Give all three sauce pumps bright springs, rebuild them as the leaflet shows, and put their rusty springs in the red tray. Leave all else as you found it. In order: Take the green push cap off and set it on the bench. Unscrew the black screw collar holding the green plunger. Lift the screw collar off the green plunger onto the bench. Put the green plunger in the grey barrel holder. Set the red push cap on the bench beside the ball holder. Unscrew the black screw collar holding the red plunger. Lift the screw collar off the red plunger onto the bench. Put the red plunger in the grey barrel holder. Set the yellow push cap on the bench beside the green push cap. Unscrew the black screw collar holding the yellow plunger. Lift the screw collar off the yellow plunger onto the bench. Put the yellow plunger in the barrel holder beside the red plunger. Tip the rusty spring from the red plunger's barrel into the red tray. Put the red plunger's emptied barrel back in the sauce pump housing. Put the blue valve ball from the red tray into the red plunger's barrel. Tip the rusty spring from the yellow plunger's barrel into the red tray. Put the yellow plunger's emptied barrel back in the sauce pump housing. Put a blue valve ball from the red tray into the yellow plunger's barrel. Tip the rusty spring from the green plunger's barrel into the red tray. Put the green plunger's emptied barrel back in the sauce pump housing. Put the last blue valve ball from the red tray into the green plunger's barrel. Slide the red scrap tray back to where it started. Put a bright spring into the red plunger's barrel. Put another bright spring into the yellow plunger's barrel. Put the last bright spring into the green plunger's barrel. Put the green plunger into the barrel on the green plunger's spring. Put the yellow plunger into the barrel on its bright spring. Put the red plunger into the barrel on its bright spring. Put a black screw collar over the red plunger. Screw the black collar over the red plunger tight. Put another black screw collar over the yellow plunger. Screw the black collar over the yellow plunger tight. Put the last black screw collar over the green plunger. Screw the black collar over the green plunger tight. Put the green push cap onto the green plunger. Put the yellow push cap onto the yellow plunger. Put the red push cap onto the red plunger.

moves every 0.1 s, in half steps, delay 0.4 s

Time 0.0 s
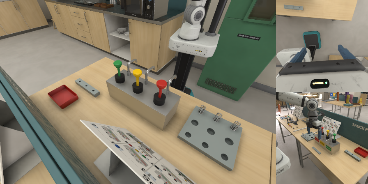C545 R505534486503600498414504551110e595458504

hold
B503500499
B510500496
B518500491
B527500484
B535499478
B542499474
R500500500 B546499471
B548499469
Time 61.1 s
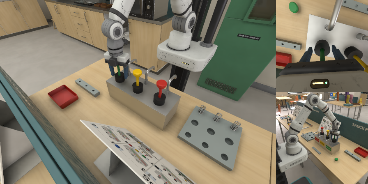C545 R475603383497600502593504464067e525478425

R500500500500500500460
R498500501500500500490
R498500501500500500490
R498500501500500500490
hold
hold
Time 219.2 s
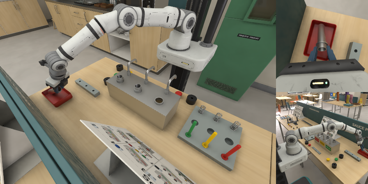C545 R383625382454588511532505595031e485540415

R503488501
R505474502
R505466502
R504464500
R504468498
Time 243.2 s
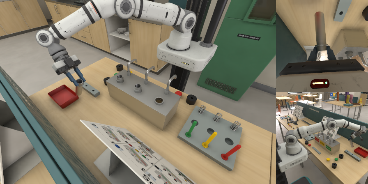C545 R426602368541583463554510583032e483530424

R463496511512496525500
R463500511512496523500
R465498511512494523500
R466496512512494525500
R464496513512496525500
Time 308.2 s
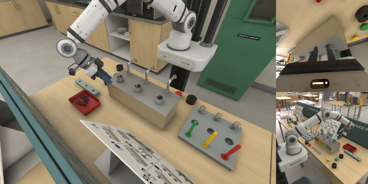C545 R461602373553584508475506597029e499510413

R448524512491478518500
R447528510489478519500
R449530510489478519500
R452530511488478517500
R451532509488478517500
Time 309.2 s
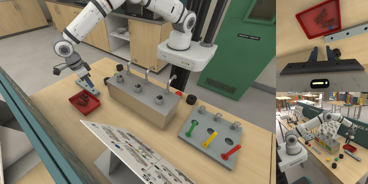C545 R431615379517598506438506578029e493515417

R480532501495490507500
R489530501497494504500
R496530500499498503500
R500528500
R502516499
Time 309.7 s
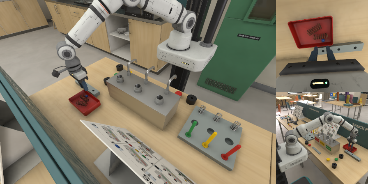C545 R420624381505600498425505566029e490519419

hold
hold
R500508500500500500503
R501518502
R501522502500500500494
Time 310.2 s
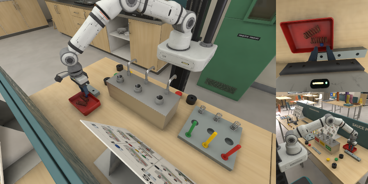C545 R420631381504600498424504564029e489522419

R501520502
R502520499
R502522499
R500520500
R500514500
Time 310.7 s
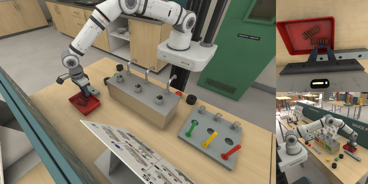C545 R420635381503600498424504564026e488525418

R501506502
hold
hold
R500500500500500500484
hold
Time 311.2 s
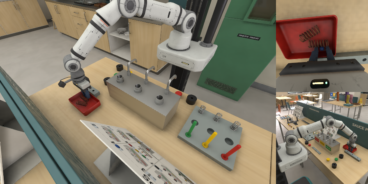C545 R420639381503600498424504564026e487527418

hold
hold
hold
hold
R500498500500500500495
hold
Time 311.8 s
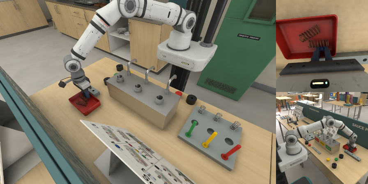C545 R420639381503600498424504564014e487527418

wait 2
R501488502
R501476502
R498468501
R499464498
R501452497
R508442498501504497500
R521442498502510495500
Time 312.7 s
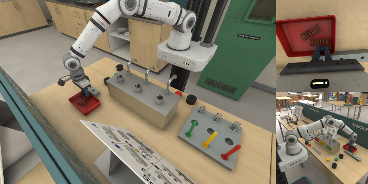C545 R420636381503600498424504564014e488525418

R531446496505516493500
R541450493507522492500
R549454491508524489500
R550456489509526487500
R547456488509528487500
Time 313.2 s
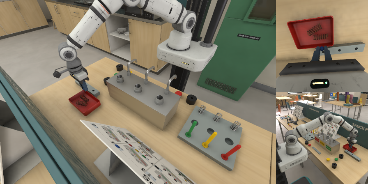C545 R424621380506600499429505570014e492515419

R548456489509526487500
R549454491507526488500
R551454490507526488500
R555458489507526488500
R561464488507526488500
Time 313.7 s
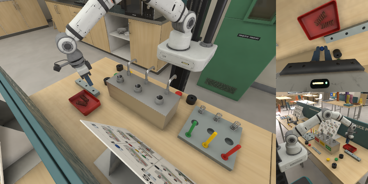C545 R437609377517598504448505585014e498507417

R566468485505526487500
R577474484505526487500
R588482483504526485500
R596488482504528485500
R598492478502528486500
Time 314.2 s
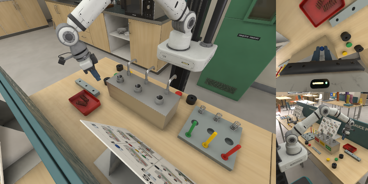C545 R453598374529596504471504596014e504499417

R600494477500526487500
R599494475499526485500
R595494475501526484500
R588498474502526486500
R570504479501520488500
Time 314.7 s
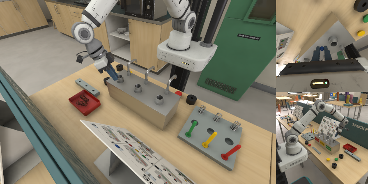C545 R476595370540592499495504600014e512492417

R549508487498514492500
R526514494500508496500
R513520498
R504524500
R500524500
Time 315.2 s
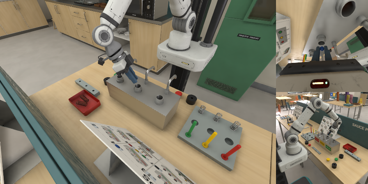C545 R498595364549586490516502599014e521485416

R500514500
hold
hold
hold
R500500500500500500534
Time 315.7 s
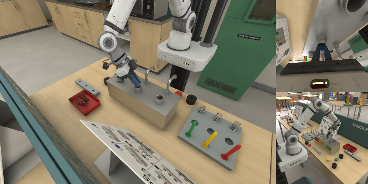C545 R501601363550586489519502598014e520487414

hold
hold
hold
hold
hold
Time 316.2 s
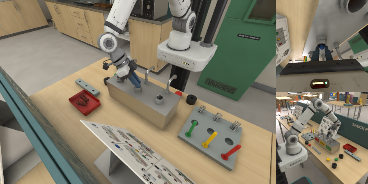C545 R501601363550586489519502598027e520487414

hold
hold
hold
hold
R493488508497500495500
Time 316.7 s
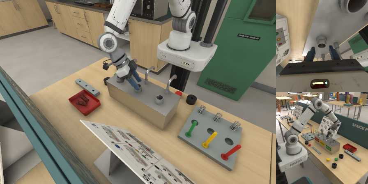C545 R501601363550586489519502598048e520487414

R483478515496500488500
R470480526497502479500
R462486532496500473500
R459490534497500470500
R459490534497500470500
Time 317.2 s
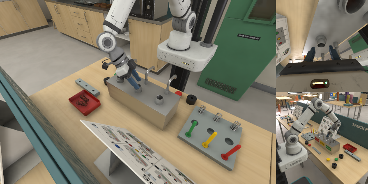C545 R499599365554583488519502598048e519487416

R460490536496500469500
R458490536496500469500
R459490534495500471500
R464494531496500473500
R473508527496500478500
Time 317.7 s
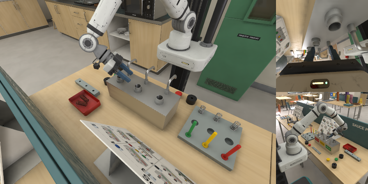C545 R489595374574566485520501598048e505497420

R481524520498500483500
R488532512499500489500
R493532508499500494500
R498528505498500496500
R499524503499500498500
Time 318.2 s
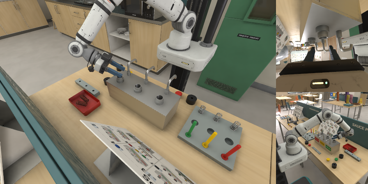C545 R480597381587547482520500598048e493510423

R500514500
hold
hold
hold
R497500499500500500485
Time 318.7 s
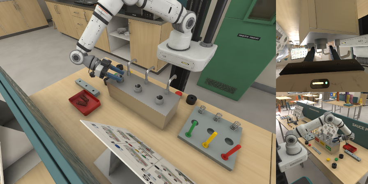C545 R479603383588543482520500598048e489517422

R497502499
hold
R500502500
R498502501
R498504501
R500504500
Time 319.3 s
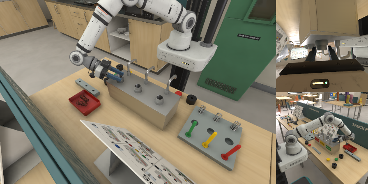C545 R479604382588544482520500598033e489517422

R500504500
hold
hold
R500504500501500502467
hold
hold
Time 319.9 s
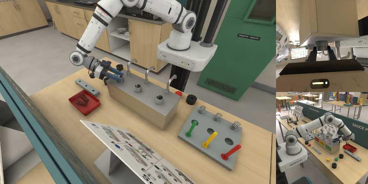C545 R478604382588543482520500598033e489518422

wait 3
R502496499
R502488499
R503474501
R501464502
R498456501
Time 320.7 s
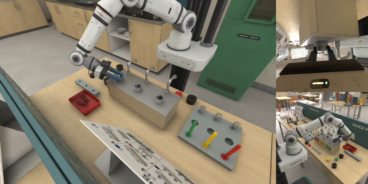C545 R478604382588543482520500598032e489518422

R500448500
R500446500
R500444500
R498444501
R498444501
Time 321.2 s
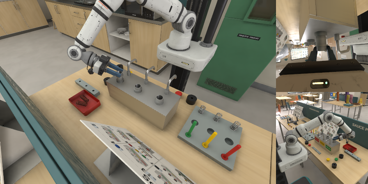C545 R478596382588544482520500598032e491513423

R500446500
R500446500
R500444500
R497448499
R487464497501502506500
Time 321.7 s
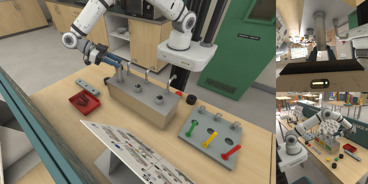C545 R478581382588544482520500598032e495505425

R478482495504506513500
R468498494505508520500
R461508493505508524500
R458514492506508526500
R457512490506510526500
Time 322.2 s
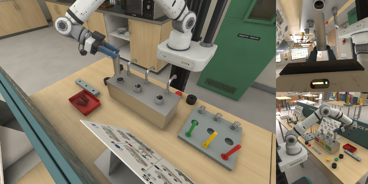C545 R476570382585549481522499598032e499498427

R458512492508510525500
R456512493508510525500
R454512494507510528500
R454510494507508528500
R458510492507508528500
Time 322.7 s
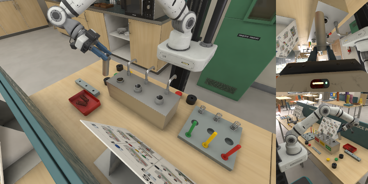C545 R464573379570568479530499595032e500497428

R462514490509508527500
R467518492511508526500
R470520493511508526500
R472522494511508526500
R477524494512506525500
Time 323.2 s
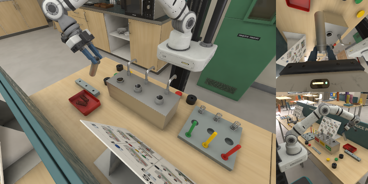C545 R452577377549585479538501593032e501496427

R479526493512506525500
R478526491512506525500
R475524495512506525500
R475524495513506527500
R475526495513506527500
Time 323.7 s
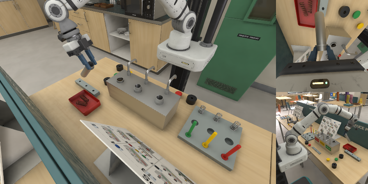C545 R445584375526596487544500590032e504495424

R475526495512506525500
R477526494514506524500
R477524494515508526500
R479524493513506527500
R478524495513506527500
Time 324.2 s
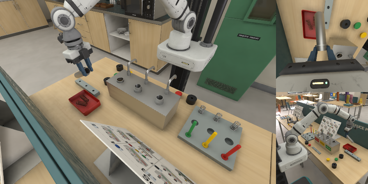C545 R438591373503600498549501587032e506495420

R476524496513506527500
R478524495512506525500
R479522495512506525500
R479520495514506524500
R484516495512504519500
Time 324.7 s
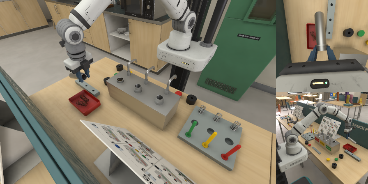C545 R431599372480597511554502584032e507499414

R489510496507504514500
R496504500
hold
hold
hold
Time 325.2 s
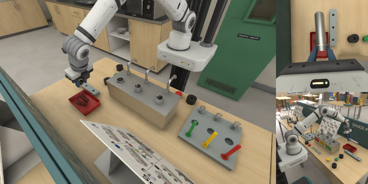C545 R426604370463590522557504582032e507504408

hold
R501496502502500504500
hold
R501496502
hold
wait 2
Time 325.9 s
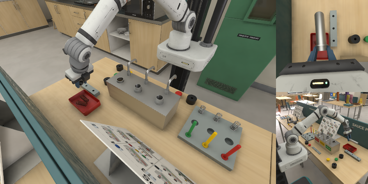C545 R426604370462590522557504582032e508504408

R498514501
R497532504
R496548504504500503500
R496552504
R496554504502500504500
R495552507502500504500
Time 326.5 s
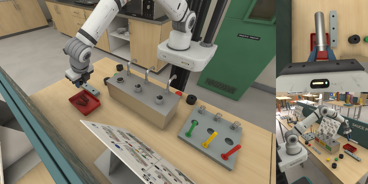C545 R426605371462590522557504582032e507504408

R495546507503500505500
R494538505504500507500
R496526506507500510500
R496512506509500513500
R496506506509500513500
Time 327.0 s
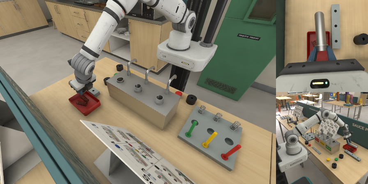C545 R425620372461589524558504582032e503513405

R494506505509500513500
R494504505512500514500
R496504504512500514500
R494504505510500515500
R492504506510500515500
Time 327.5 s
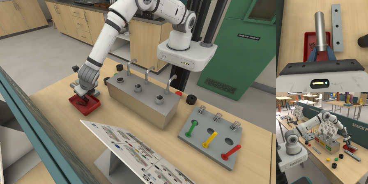C545 R423627374452583529557504582032e503519402

R494504505510500515500
R497504504510498515500
R497502504509498513500
R496500504507500510500
hold
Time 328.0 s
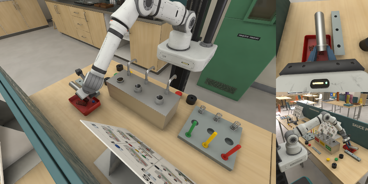C545 R421629375442573537557504582032e503523398

hold
R501496502501500502500
hold
hold
hold
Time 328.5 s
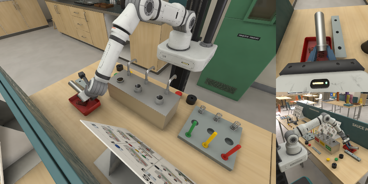C545 R420630376436566540556504583032e504526397

hold
hold
hold
hold
hold
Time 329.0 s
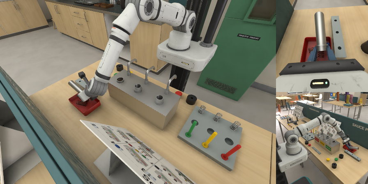C545 R420630376436566540556504583032e504526397

hold
hold
R503494487501496502500
R503490474502492504500
R502486468504490504500
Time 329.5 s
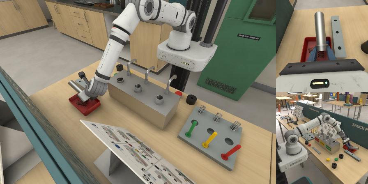C545 R420630376436566540556504583032e504526397

R502488468504488504500
R499492471503488505500
R499494476502488508500
R499498476504488509500
R502498477504488509500
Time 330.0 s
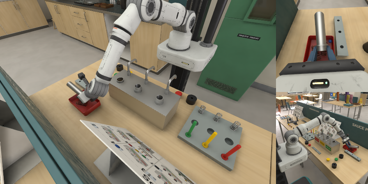C545 R420628370433564537551503586032e506526395

R502500481505492511500
R502500490504494512500
R500500496505496511500
R501498497506498513500
R501500497504500513500
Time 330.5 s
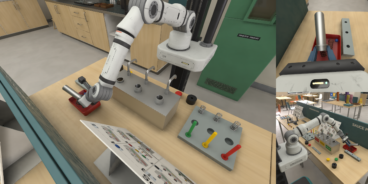C545 R420628364426560531541503591032e507528393

R499500498504500513500
R500500500506500513500
R501500502505500511500
hold
hold
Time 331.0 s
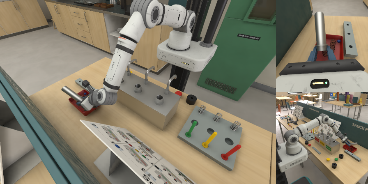C545 R420628362419549532538504592032e508532390

hold
R500498500
hold
hold
hold
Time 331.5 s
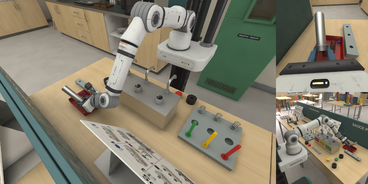C545 R420629362416544533538503592032e509534389

hold
R496490502
R492484502
R487484500500500500500
R483486497499500498500
R486486498498500496500
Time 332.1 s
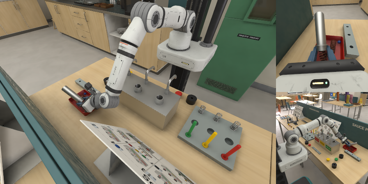C545 R420628362416544533538503592032e509534389

R492484502497500495500
R497480504495500489500
R501476506492500484500
R502474508491500482500
R504476507494500483500
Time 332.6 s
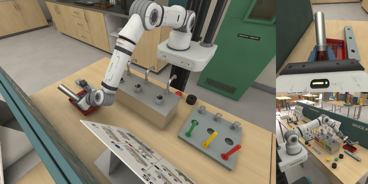C545 R416625362418548532538503592032e507532391

R503480505496500487500
R501484502496502491500
R501490502497502495500
hold
hold
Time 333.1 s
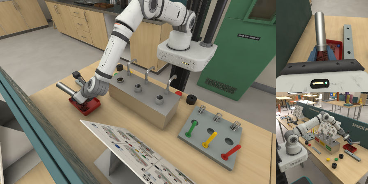C545 R416620364426561528538503592032e507523395

R500498500
R500496500
R505490502497498495500
R511484504494498487500
R514476506491500482500
R516470505491500478500
R518466505489498474500
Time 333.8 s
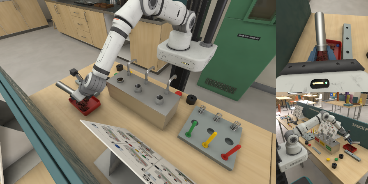C545 R416619364429565528539503592032e507520397

R518462505489498474500
R518462505489498474500
R520464504489498474500
R518464505489500474500
R518462505489500474500
